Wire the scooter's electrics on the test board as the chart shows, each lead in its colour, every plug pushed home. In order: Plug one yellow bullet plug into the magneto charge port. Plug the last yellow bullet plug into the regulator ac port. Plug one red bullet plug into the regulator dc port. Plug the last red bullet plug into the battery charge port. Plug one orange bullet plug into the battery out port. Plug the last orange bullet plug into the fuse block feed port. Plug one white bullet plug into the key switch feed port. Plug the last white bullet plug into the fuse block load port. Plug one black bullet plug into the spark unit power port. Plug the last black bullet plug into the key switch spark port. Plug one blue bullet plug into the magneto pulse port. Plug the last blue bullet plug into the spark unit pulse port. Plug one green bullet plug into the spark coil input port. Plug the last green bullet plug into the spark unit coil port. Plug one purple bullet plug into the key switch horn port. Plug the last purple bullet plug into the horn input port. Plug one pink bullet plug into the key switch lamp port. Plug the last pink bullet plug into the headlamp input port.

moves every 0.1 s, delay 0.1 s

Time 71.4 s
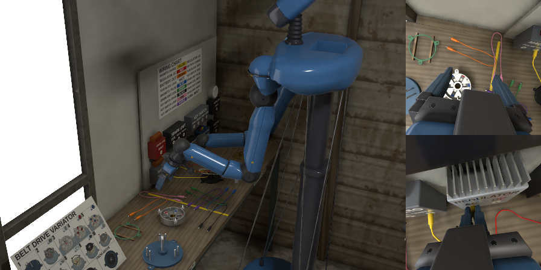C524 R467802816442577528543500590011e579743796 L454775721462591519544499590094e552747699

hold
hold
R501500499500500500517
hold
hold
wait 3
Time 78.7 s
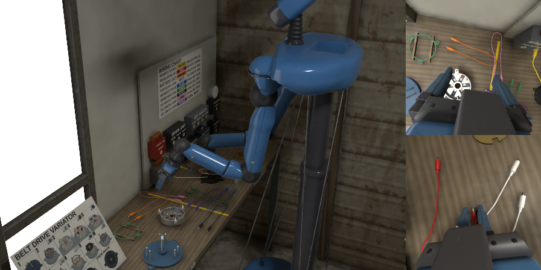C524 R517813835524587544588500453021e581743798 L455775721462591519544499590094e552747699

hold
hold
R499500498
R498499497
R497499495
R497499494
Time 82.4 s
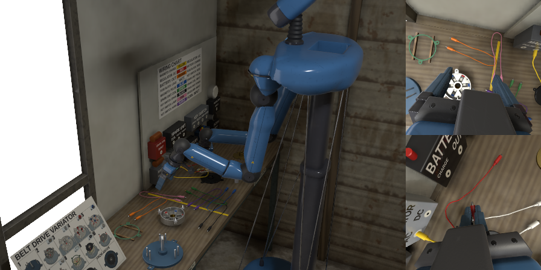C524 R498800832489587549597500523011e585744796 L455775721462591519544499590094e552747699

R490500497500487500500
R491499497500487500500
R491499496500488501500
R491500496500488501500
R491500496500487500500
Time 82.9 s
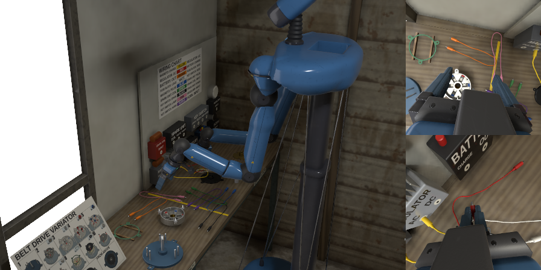C524 R493800830477586545589500546011e586745796 L455775721462591519544499590094e552747699

R491500496500487500500
R491501496500487500500
R491501496500488500500
R490500496500488500500
R490499496499487500500
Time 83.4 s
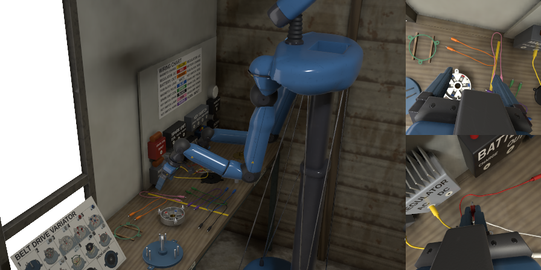C524 R488801828467586538575500566011e586745797 L455775721462591519544499590094e552747699

R490500497500487500500
R489501497500487500500
R489501498500488500500
R488501499500488500500
R488501501500489500500
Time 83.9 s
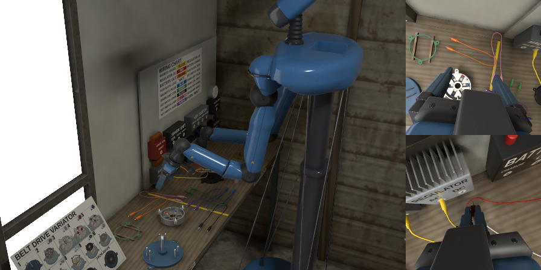C524 R482801826459587529557500582011e584744798 L455775721462591519544499590094e552747699

R489502501500490500500
R491502501500492501500
R494501501500495501500
R497499501500498500500
hold
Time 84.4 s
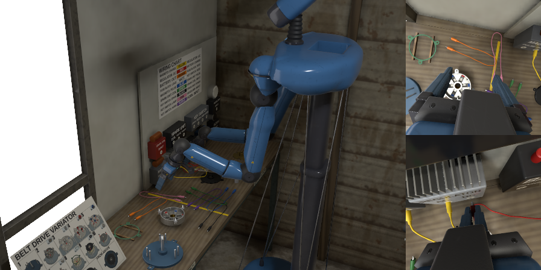C524 R477802827455586522544500590011e582743799 L455775721462591519544499590094e552747699

hold
hold
hold
hold
R500500500
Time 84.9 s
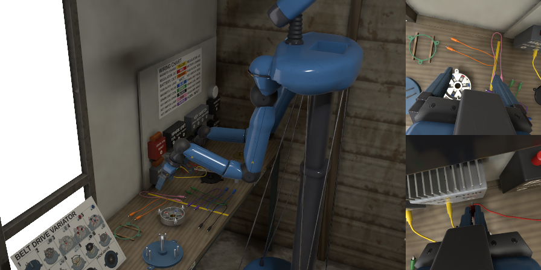C524 R477802827455586522544500590011e581743799 L455775721462591519544499590094e552747699

R499501500
R497500500
R497500500
hold
R499500501
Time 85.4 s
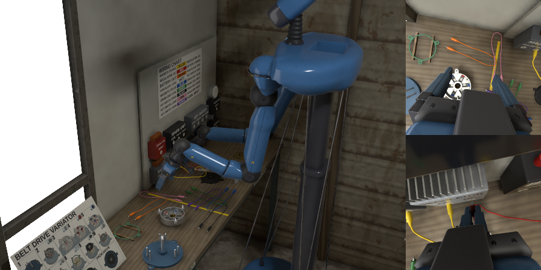C524 R476802827455587522544500590011e580743800 L455775721462591519544499590094e552747699

R498499501
hold
R499499500
R499500501
R498500501
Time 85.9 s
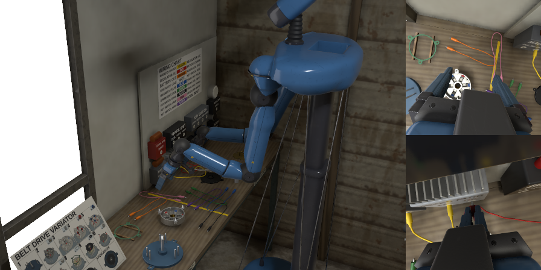C524 R475802827455587522544500590011e580743800 L455775721462591519544499590094e552747699

hold
R499500500
R498500501
hold
R498500501
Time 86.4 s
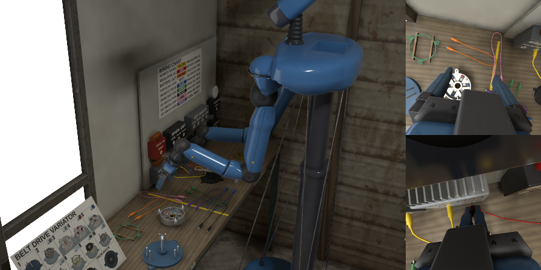C524 R475802827455587522544500590011e579742800 L455775721462591519544499590094e552747699

R497500501
R497500501
R497500501
R496500502
hold
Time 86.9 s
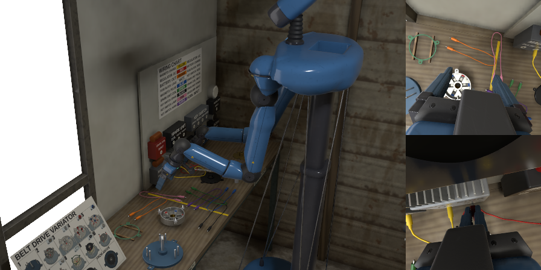C524 R474802828456587522544500590011e578742800 L455775721462591519544499590094e552747699

R499500500500500500500
hold
hold
hold
hold
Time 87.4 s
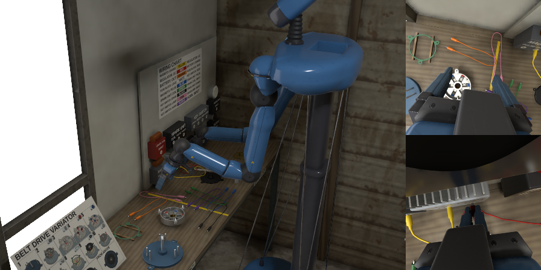C524 R474802828456587522544499590011e578742800 L455775721462591519544499590094e552747699

hold
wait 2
R498500501
R497500501
R497500502
R496500502
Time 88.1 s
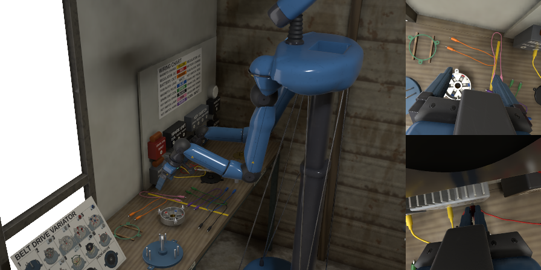C524 R474802828456587522544499590011e578742800 L455775721462591519544499590094e552747699

R495500503
hold
R494500503
R493500503
R493499504
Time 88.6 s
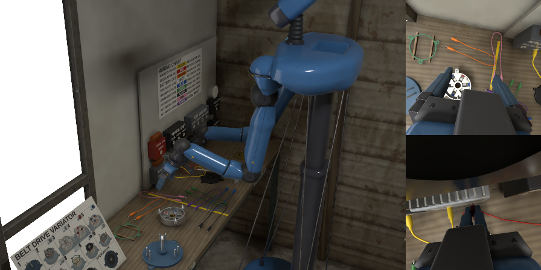C524 R474802828457587522544499590011e577742801 L455775721462591519544499590094e552747699

R493499504
R492499504
R493499504
R494500504
hold
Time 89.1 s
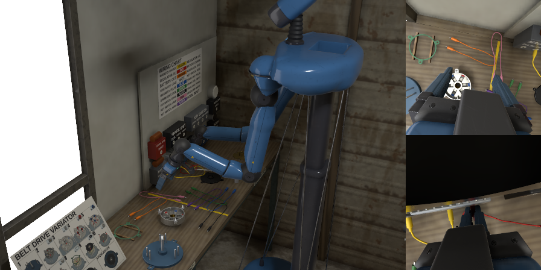C524 R473802828457588522544500590011e576741801 L455775721462591519544499590094e552747699

R494500504501500502500
hold
hold
R495500503
R496499502
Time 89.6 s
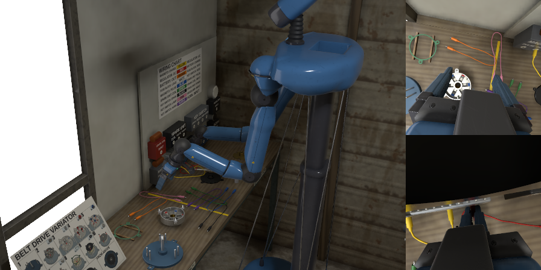C524 R473802828456587522544500590011e576741801 L455775721462591519544499590094e552747699

R498499502
R499499501
R500499500
R501499500
hold
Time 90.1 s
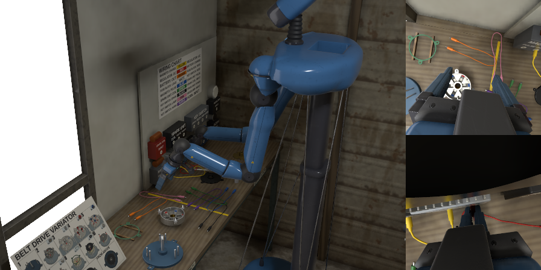C524 R473802828456587522544500590011e577742801 L454775721462591519544499590094e552747699

hold
hold
hold
hold
R502499499
R503499499
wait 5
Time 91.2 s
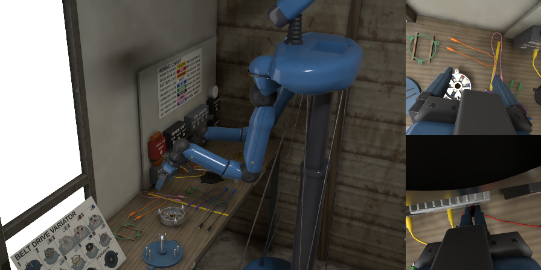C524 R473802828455586522544500590011e578742800 L454775721462591519544499590094e552747699

R501499500500500500500
hold
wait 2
R500500500
hold
hold
